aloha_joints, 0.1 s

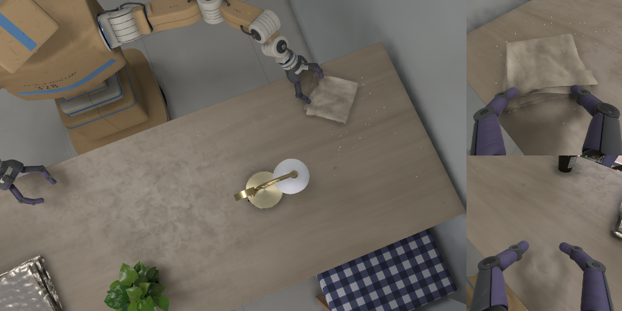R joints 130 44 -78 122 -72 1 -132, 486 -141 837, 56 44 -70, 62 -79 0, 50, tips 0 -33 146, 0 33 146. L joints 149 80 -121 57 -60 -14 -171, 467 809 768, 55 50 -67, 66 -75 -2, 88, tips 0 52 146, 0 -52 146. Torso joints 169. Camera 772 382 1937, -16 6 -99, 37 93 0
[2.609, 1.401, -2.106, 0.994, -1.041, -0.249, -2.988, 0.70, 0.000, 0.052, 0.146, 0.000, -0.052, 0.146, 2.272, 0.770, -1.367, 2.131, -1.251, 0.010, -2.309, 0.39, 0.000, -0.033, 0.146, 0.000, 0.033, 0.146, 0.169]

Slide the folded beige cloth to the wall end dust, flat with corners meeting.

[2.609, 1.406, -2.105, 1.001, -1.041, -0.252, -2.986, 0.70, 0.000, 0.052, 0.146, 0.000, -0.052, 0.146, 2.273, 0.769, -1.367, 2.130, -1.251, 0.010, -2.309, 0.40, 0.000, -0.034, 0.146, 0.000, 0.033, 0.146, 0.169]
